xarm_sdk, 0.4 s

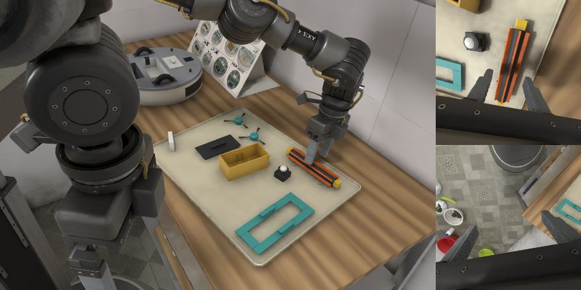R 349 -168 335, 0 0 -100, 0 100 0, 110. L 631 340 61, -11 -12 -99, 67 73 -16, 53. Base. Camera 478 -370 668, -12 76 -64, 99 16 0
right.set_servo_cartesian([348.9, -167.7, 335.3, 179.9, 0.1, -180.0])
right.set_gripper_position(850)
left.set_servo_cartesian([631.3, 340.2, 61.3, -170.9, 0.1, 137.3])
left.set_gripper_position(412)
base.move(0.0, 0.0, 0.0)

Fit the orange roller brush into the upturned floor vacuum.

right.set_servo_cartesian([348.8, -167.7, 335.3, 179.9, 0.1, -180.0])
left.set_servo_cartesian([628.5, 339.6, 42.0, -170.9, 0.1, 137.3])
